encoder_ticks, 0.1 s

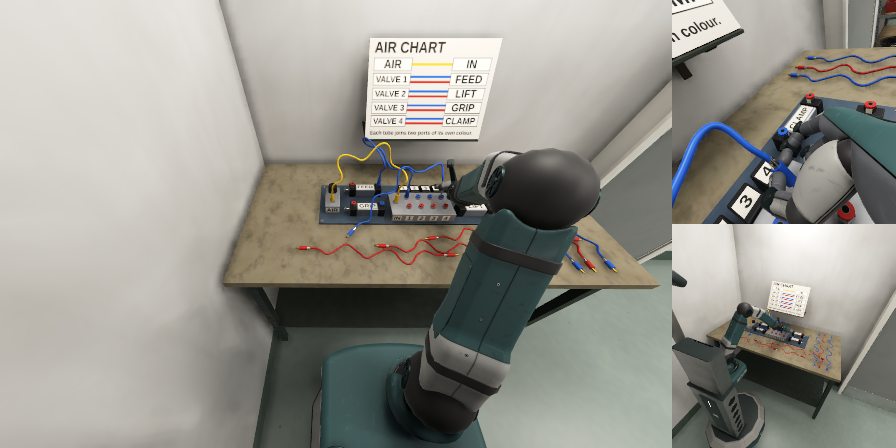R joints 23 25 109 -8 74, 669 -221 940, 73 32 -61, 26 -95 -18, 2, tips 20 34 107, 22 56 107, 7 45 63. Torso joints 524. Base. Head 0 49. Camera 18 172 1473, 66 0 -75, -1 -100 0
2312,2334,3294,1959,2891,2,20,34,107,22,56,107,7,45,63,524,0,0,2048,2043,2601

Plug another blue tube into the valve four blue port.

2315,2347,3288,1951,2890,0,23,44,102,20,47,101,7,45,62,524,0,0,2048,2043,2601
